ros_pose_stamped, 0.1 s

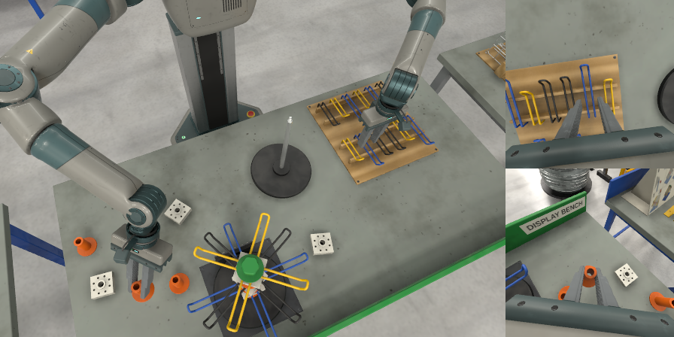R 760 -466 106, 38 -40 -84, -73 -68 -1, 24. L 592 324 52, 0 0 -100, 0 -100 0, 38. Base. Camera 975 -267 944, -43 20 -88, 40 92 1
right_pose: {position: {x: 0.7600, y: -0.4663, z: 0.1057}, orientation: {x: 0.878, y: -0.384, z: 0.264, w: 0.111}}
right_gripper: {position: 0.0244}
left_pose: {position: {x: 0.5923, y: 0.3244, z: 0.0517}, orientation: {x: -1.000, y: 0.001, z: 0.002, w: 0.000}}
left_gripper: {position: 0.0377}
base: {forward: 0.0000, left: 0.0000, turn_left: 0.000}

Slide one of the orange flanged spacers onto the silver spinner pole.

right_pose: {position: {x: 0.7267, y: -0.4149, z: 0.1507}, orientation: {x: 0.892, y: -0.353, z: 0.264, w: 0.104}}
right_gripper: {position: 0.0001}
left_pose: {position: {x: 0.5926, y: 0.3244, z: 0.0515}, orientation: {x: -1.000, y: 0.001, z: 0.001, w: 0.000}}
